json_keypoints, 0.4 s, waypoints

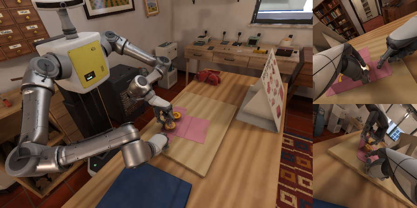R 626 -205 0, 4 22 -97, 17 96 23, 0, tips 27 86 102, 33 126 128, 5 44 71, -11 41 63. L 604 -89 56, 16 -15 -97, -98 -11 -15, 1, tips 18 -40 122, 18 -67 124, 7 -47 80, -11 -43 72. Base. Camera 824 -561 581, -38 70 -61, 90 42 -8
{"right": {"points": [621.4, -232.3, 116.7, 624.0, -214.9, -2.4, 627.4, -195.7, 2.2], "thumb": [27.2, 85.6, 102.1], "index": [32.8, 126.2, 127.7], "middle": [5.4, 43.8, 70.6], "ring": [-10.7, 40.6, 63.0]}, "left": {"points": [584.3, -70.5, 172.8, 593.7, -90.2, 54.3, 614.4, -87.9, 57.5], "thumb": [17.9, -39.6, 122.1], "index": [18.4, -67.0, 123.8], "middle": [6.9, -46.8, 80.3], "ring": [-10.8, -43.4, 71.8]}, "base": [0.0, 0.0, 0.000]}

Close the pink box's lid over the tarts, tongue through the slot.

{"right": {"points": [621.2, -226.3, 98.5, 622.0, -218.8, -21.7, 625.4, -199.3, -18.8], "thumb": [27.6, 85.3, 102.4], "index": [27.8, 90.7, 136.6], "middle": [6.0, 43.3, 70.3], "ring": [-10.6, 40.6, 63.3]}, "left": {"points": [581.5, -71.6, 186.9, 588.3, -91.4, 67.9, 614.7, -88.2, 72.0], "thumb": [16.9, -34.1, 122.4], "index": [18.7, -67.2, 123.7], "middle": [7.1, -47.3, 80.7], "ring": [-10.8, -43.5, 71.1]}, "base": [-0.5, 0.9, 0.000]}
